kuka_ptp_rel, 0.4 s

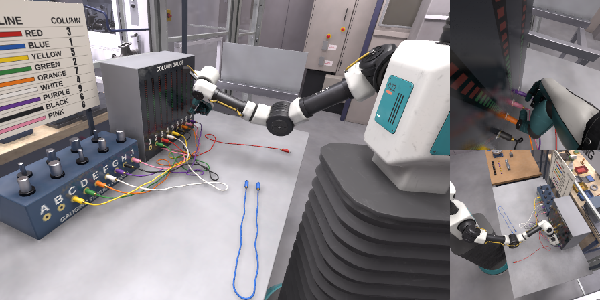R joints 41 22 67 -11 -91 107, 582 -510 99, 47 5 -88, -32 -92 -23, 10, tips 17 29 106, 18 65 107, 6 43 74, -10 40 66, -21 39 60. Torso joints 370. Base. Camera 437 535 515, -1 -88 -48, -100 -3 8

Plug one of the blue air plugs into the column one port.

PTP_REL {A1 -0.04, A2 -0.08, A3 0.19, A4 -0.11, A5 -0.14, A6 0.01}
GRIP(10.7)
SET_base({forward -0.1, left 2.7, turn_left -0.30})
